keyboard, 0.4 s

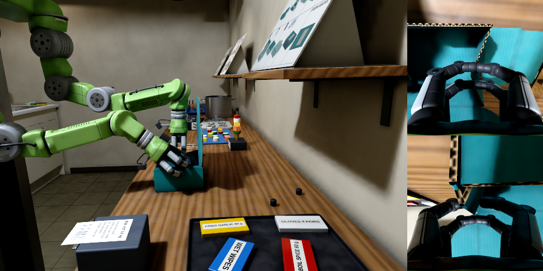R -61 289 825, 77 63 5, -6 0 100, 11, tips 18 -13 126, 18 15 125, -18 6 129, -18 -4 129. L -105 301 1031, -3 100 0, -5 0 100, 0, tips 18 7 128, 18 -3 128, -18 -6 128, -18 5 128. Base. Camera 361, -1 21 98, 100 3 0

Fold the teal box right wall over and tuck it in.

R> f5 w1 j2 x11 thumb 0 3 0 index 0 0 2 middle 0 -3 -1 ring 0 3 -1 L> s1
